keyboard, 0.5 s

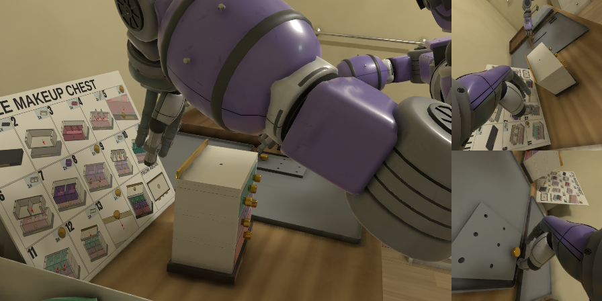R 143 375 1174, -40 87 30, -60 0 -80, 25, tips 15 19 124, 15 73 125, 6 43 74, -10 40 66. L -76 198 565, -20 98 2, -12 0 -99, 24, tips 15 -27 124, 21 -66 126, 4 -66 126, -13 -66 121. Base. Camera 426, 3 32 95, 100 -9 0

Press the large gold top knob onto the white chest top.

R> a1 f8 w1 thumb 0 1 0
